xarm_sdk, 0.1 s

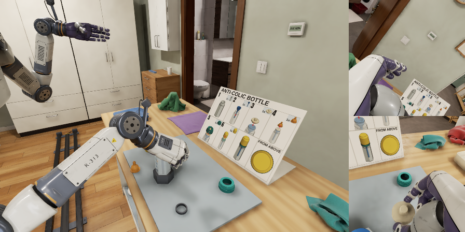R 570 -230 150, 31 36 -88, 76 -65 1, 23, tips 15 20 124, 15 71 125, 7 44 67, -10 40 60, -21 40 54. L 447 273 544, 53 -82 -22, -84 -54 0, 96, tips 15 12 123, 21 -106 124, 4 -106 125, -13 -107 122, -28 -104 102. Base. Camera 341 -683 525, 41 82 -40, 89 -46 -3
right.set_servo_cartesian([569.6, -229.9, 150.1, 179.7, -28.7, 49.8])
right.set_gripper_position(199)
right.move_thumb(15.3, 19.6, 124.2)
right.move_index(14.9, 70.5, 125.4)
right.move_middle(6.6, 43.7, 67.5)
right.move_ring(-10.0, 40.4, 59.8)
right.move_little(-21.4, 40.3, 54.2)
left.set_servo_cartesian([447.0, 273.3, 543.9, -179.3, -77.5, -58.0])
left.set_gripper_position(850)
left.move_thumb(15.0, 12.0, 123.1)
left.move_index(21.1, -105.7, 124.2)
left.move_middle(4.0, -106.2, 125.3)
left.move_ring(-12.6, -106.9, 121.5)
left.move_little(-28.2, -104.4, 102.2)
base.move(0.0, 0.0, 0.0)

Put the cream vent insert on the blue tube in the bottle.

right.set_servo_cartesian([557.2, -183.7, 184.1, 179.9, -28.6, 49.9])
right.set_gripper_position(64)
right.move_thumb(16.3, 31.6, 122.1)
right.move_index(16.9, 59.5, 122.4)
right.move_middle(6.6, 43.7, 64.5)
right.move_ring(-10.0, 41.5, 57.7)
right.move_little(-21.3, 41.1, 52.9)
left.set_servo_cartesian([447.2, 273.9, 543.4, -179.3, -77.5, -57.9])
base.move(0.0, -0.2, 0.0)
